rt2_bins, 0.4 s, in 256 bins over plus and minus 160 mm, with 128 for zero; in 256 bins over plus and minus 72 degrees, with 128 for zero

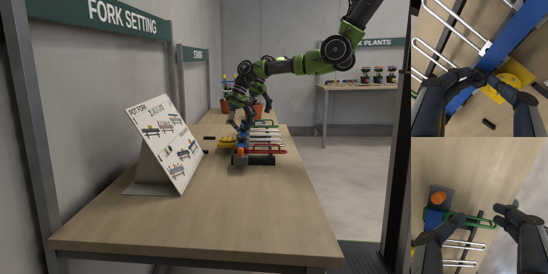R 526 -204 131, -16 -8 -98, -88 -44 17, 46, tips 0 -32 145, 12 31 147, -12 31 147. L 604 63 108, -16 -9 -98, 84 51 -18, 26, tips 0 21 144, 12 -22 146, -12 -22 146. Base. Camera 533 1370 396, 17 -95 -24, -99 -17 -4

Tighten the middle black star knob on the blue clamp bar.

0 128 128 128 128 128 128 163 128 128 128 128 128 128 128 128 128 129 126 128 128 128 86 238 128 129 128 128 129 127 128 128 128 128 128 128
